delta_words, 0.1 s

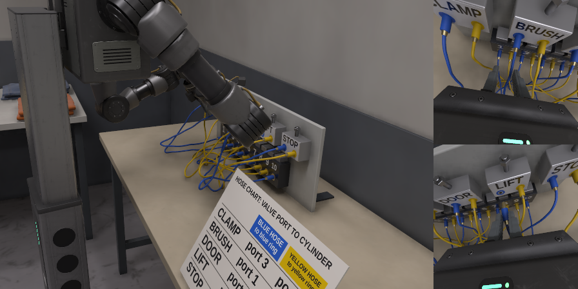R 102 451 1323, 59 77 24, 39 0 -92, 13. L -21 490 1592, 46 87 20, 41 0 -91, 30. Base. Camera 687, 1 37 93, 100 -3 0

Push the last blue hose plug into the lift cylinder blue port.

R right 17 down 26 away 13 ccw 1 close 13 L near 1 B500500500
